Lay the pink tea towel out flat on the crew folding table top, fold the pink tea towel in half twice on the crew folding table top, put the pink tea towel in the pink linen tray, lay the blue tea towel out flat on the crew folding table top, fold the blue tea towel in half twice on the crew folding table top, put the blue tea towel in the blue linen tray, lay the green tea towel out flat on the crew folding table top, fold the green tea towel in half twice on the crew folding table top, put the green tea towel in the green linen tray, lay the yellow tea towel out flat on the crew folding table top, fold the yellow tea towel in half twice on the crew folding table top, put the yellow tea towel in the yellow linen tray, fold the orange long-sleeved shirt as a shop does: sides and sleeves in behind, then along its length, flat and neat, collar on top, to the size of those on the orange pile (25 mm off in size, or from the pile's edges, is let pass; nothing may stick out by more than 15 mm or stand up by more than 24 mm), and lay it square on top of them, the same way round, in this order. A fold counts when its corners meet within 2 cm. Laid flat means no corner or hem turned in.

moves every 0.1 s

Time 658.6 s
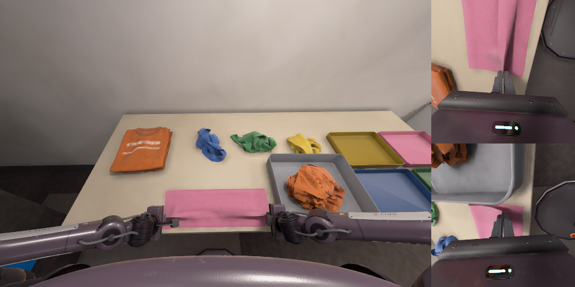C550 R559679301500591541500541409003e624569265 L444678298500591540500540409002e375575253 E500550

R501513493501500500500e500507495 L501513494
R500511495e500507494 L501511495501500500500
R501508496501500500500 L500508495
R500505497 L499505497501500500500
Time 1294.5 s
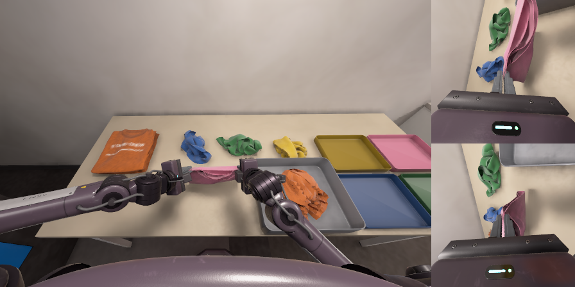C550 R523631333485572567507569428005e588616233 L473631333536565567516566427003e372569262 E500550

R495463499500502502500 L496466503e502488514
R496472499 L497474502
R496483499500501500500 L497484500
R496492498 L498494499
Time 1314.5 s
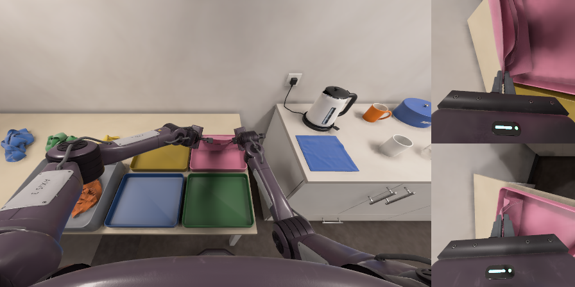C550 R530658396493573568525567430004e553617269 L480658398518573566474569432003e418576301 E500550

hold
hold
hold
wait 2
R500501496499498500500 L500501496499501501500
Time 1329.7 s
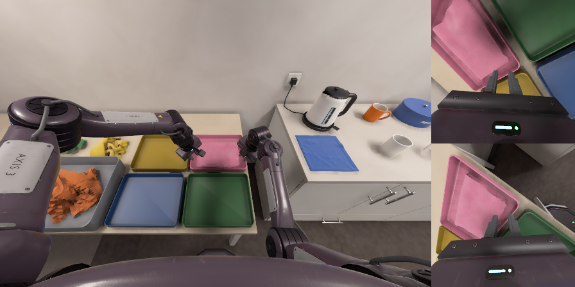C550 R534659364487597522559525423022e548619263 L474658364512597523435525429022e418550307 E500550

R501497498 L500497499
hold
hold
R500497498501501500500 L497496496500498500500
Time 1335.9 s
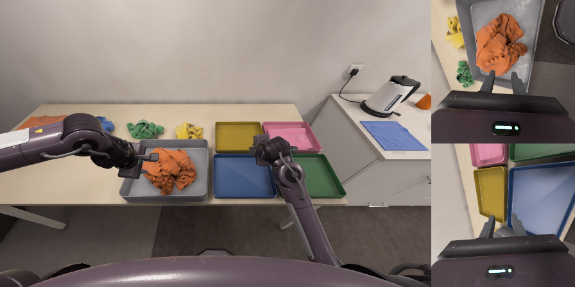C550 R543630354500579561509561421036e570623242 L433627332499593538492538408035e375542265 E500550

B509545499
B509548499
B510552499
B511554499
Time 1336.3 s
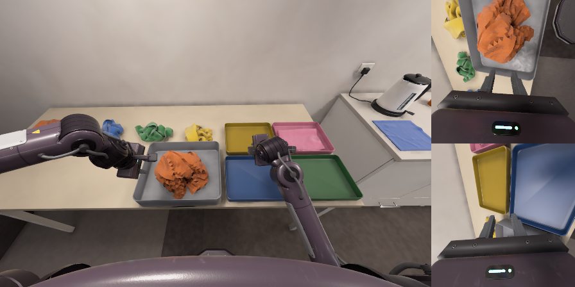C550 R539630355499579561509561421036e567623244 L430627332499592538491538408035e369543264 E500550

B511556499
B511558499
B512559499
B513560498
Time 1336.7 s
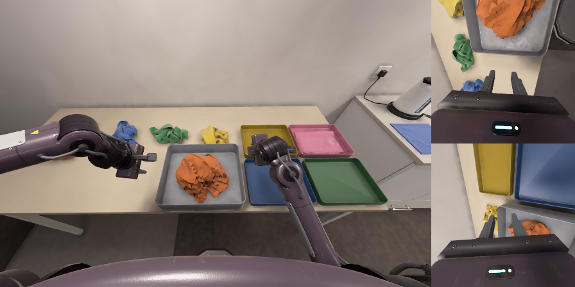C550 R540630355500579561510561421036e567623245 L431627332499593538492538408035e368543265 E500550

B513561498
B512563499
B512564499
B513564499
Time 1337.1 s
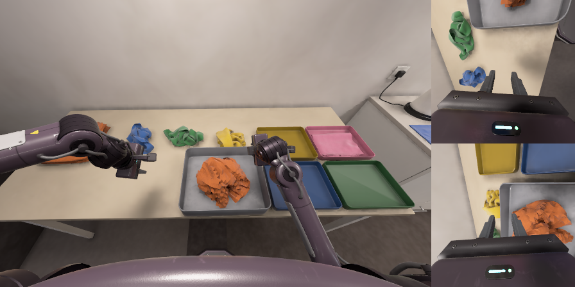C550 R540630355500579561509561421036e570623244 L431627332499593538492538408035e371543263 E500550

B513565499
B513567499
B513564498
B513564498
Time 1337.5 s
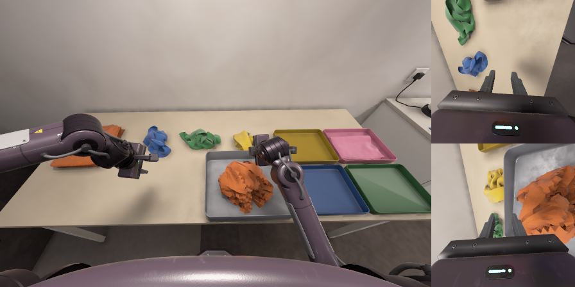C550 R540631354499579561509561421036e567623243 L431627332499593538491538408035e369543265 E500550

B512561499
B512560499
B511558499
B511554498
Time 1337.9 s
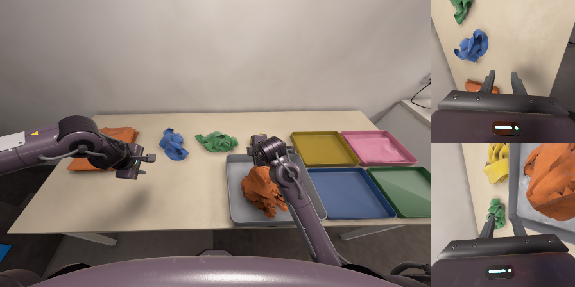C550 R540630355501579561510561421036e572623244 L431628332500593538492538408035e372544263 E500550

B511551498
B510549499
B509547499
B509545499
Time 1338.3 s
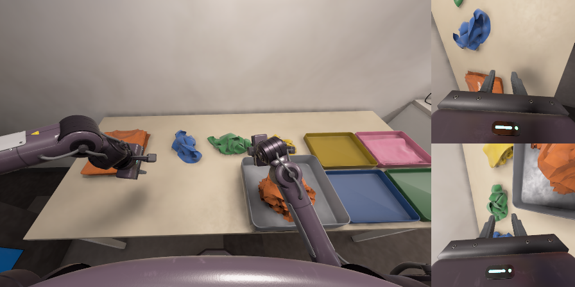C550 R540631354500579561509561421036e569623244 L430628332499593538492538408035e370544263 E500550

B509541499
B508537500
B507534499
B505533500
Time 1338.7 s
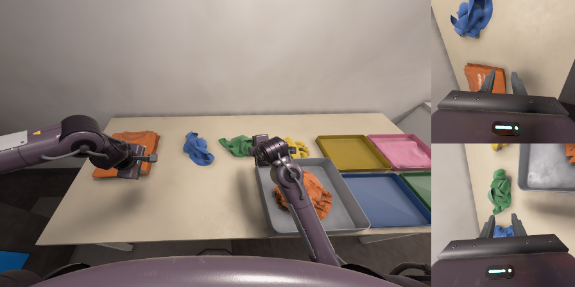C550 R543631354501579561510561421036e573624241 L433628331500593538492538408035e375544263 E500550

B504527500
B504521499
B504516499
B503511499
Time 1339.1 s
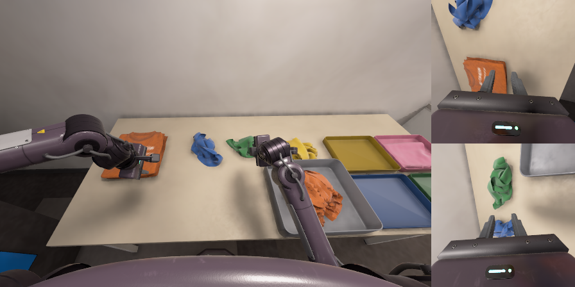C550 R543631355500579561509561421036e572624242 L434628332500593538492538408035e376543266 E500550

B502507500
hold
hold
hold
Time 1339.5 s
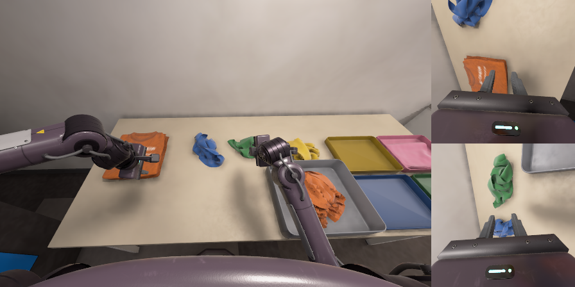C550 R543631354500579561510561421036e572624242 L434628331500593538492538408035e376544266 E500550

hold
hold
hold
hold
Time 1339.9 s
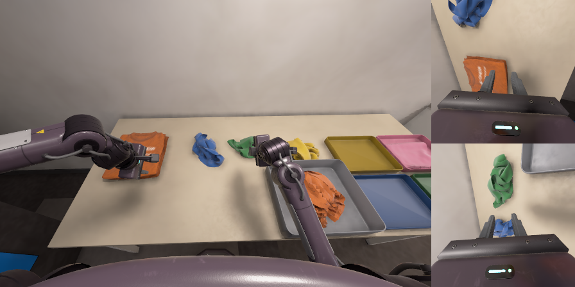C550 R543631354500579561510561421036e571624242 L433628332499593538492538408035e375544265 E500550

hold
hold
hold
hold
B505503503
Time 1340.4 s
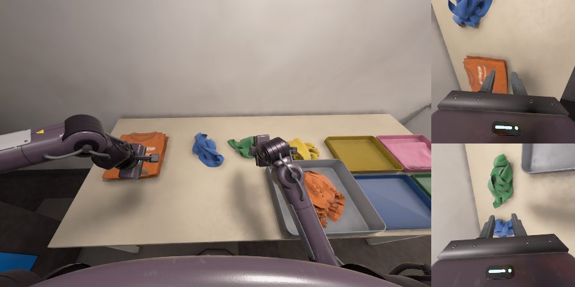C550 R543631354500579561510561421036e572624242 L433628332499593538492538408035e375544265 E500550

B513509509
B517512512
B514510510
hold
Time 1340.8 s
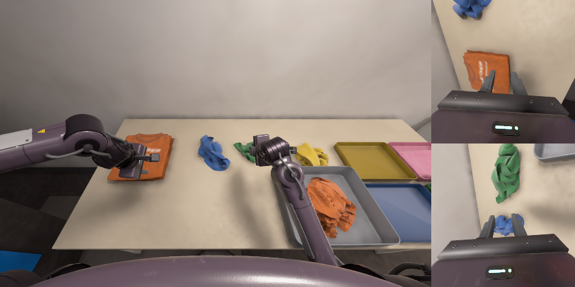C550 R543631354500579561510561421036e573624240 L434629331500593537492537408035e377543264 E500550

hold
hold
hold
hold
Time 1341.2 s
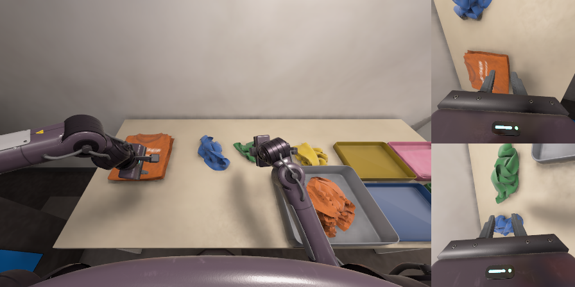C550 R543631355500579562509561421036e571624243 L433628332499592538492538408035e374544267 E500550

hold
hold
hold
hold
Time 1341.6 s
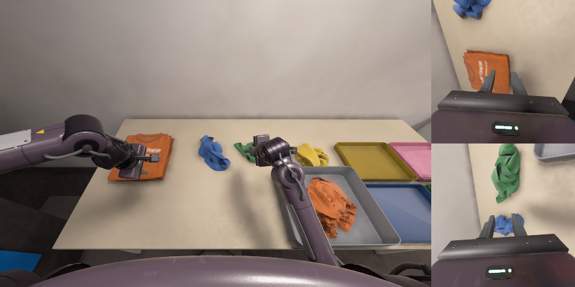C550 R543631354500579561510561421036e572624242 L433628331500593538492538408035e375544265 E500550

hold
R500500500
R496499503501499500500
R489497507503496500500
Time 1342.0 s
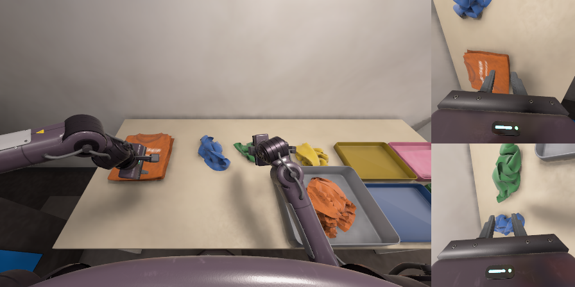C550 R541630355499578562511562422036e572624243 L433628332499593538492538408035e375544265 E500550

R481493511505493499500
R473488515507490498500
R464485518510487498500
R456483520512485497500
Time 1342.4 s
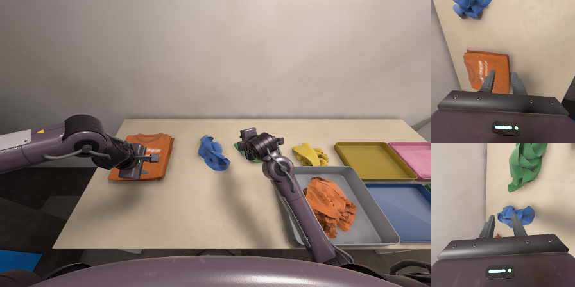C550 R527625363491570570525570433036e573623249 L433628332499593538492538408035e375544265 E500550

R449480521513482496500e499494530
R443478519514480495500e495492532
R438478516516478494500e498489534
R437481512517477492500e502485537
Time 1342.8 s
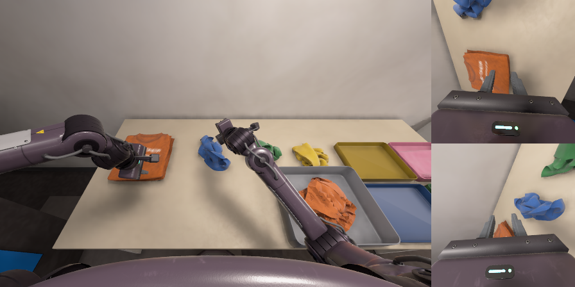C550 R502615371474556579548578461036e575619263 L433628332499593538492538408035e375544265 E500550

R437484508517476491500e502482538
R439489504518475489500e503478538
R444495501518474488500e505475537
R452502499517474486500e506471537
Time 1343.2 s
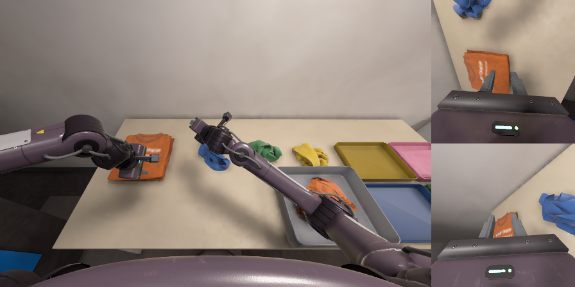C550 R476612373453542578569572503036e577609280 L434628331499593538492538408035e375544265 E500550

R462509499517475485500e507468535
R474516501516477484500e508465532
R486520504515478483500e508462530
R499523508514480482500e508460527
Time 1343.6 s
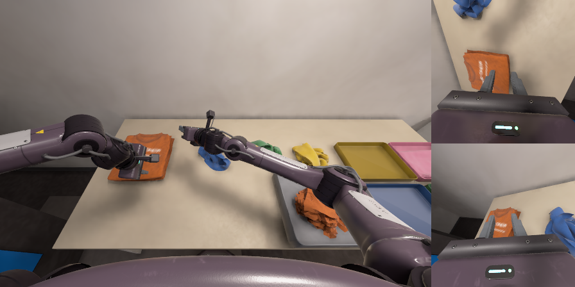C550 R466619375438538568577548543036e580594293 L434628331499593538492538408035e375544265 E500550

R511524513513482481500e508460523
R522523517511484481500e508460520
R531520521509486482500e508461516
R537517522508487483500e507463512
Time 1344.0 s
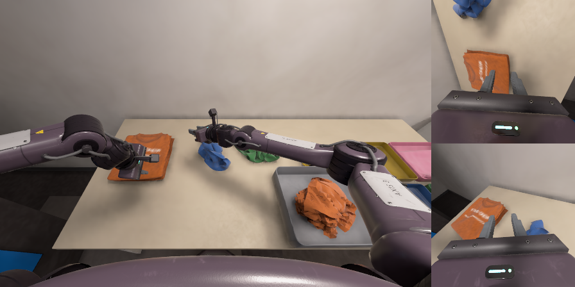C550 R476628383435546560573517566036e584578302 L434628331499593538492538408035e375544265 E500550

R542513523507489484500e506465510
R544509522505492486500e505468507
R543505520504494487500e505472505
R540502517503495489500e504475504
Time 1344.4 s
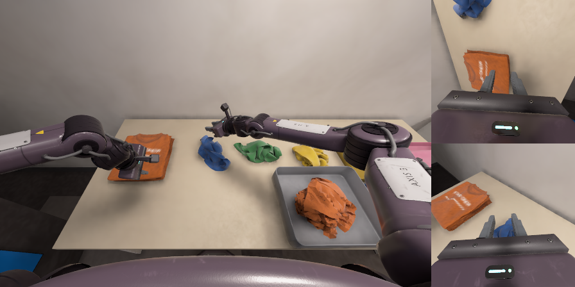C550 R494632393438555556566497575036e587564304 L433628331499593538492538408035e375543265 E500550

R535502514502496491500e502480502
R530499511502497492500e501484502
R522500507501498494500e500488501
R514500504501499497500e499493502
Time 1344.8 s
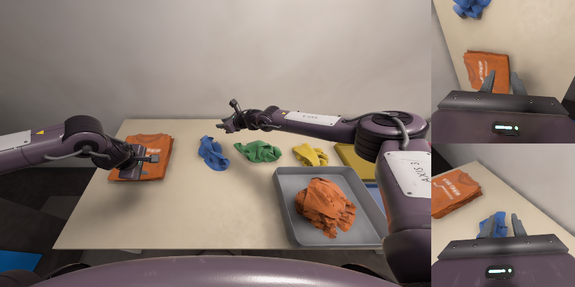C550 R505632397442560555562489577036e588558305 L433628331499593538492538408035e375544265 E500550

R506499501e499496501
Re498500502
hold
hold
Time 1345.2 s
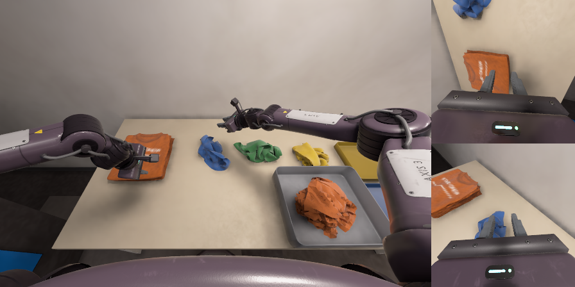C550 R507631398442560555562488578036e589556305 L433628331499593538492538408035e375543265 E500550

R500500499
hold
hold
R500501499
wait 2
R501501499
hold
